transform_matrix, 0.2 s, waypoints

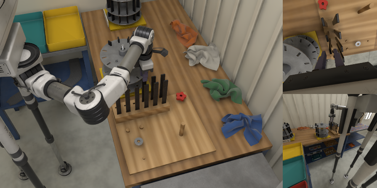R 686 70 1050, 0 0 -100, 22 -97 0, 24. Base. Camera 616 -812 1987, 4 64 -77, 100 -7 0
matrix: 0.975 0.223 -0.002 0.686 0.223 -0.975 -0.003 0.070 -0.003 0.003 -1.000 1.050; gripper: 0.024
base: 0.000 0.000 0.000

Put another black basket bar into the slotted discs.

matrix: 0.975 0.221 -0.001 0.687 0.221 -0.975 -0.005 0.069 -0.002 0.005 -1.000 1.031
base: 0.001 0.000 0.000
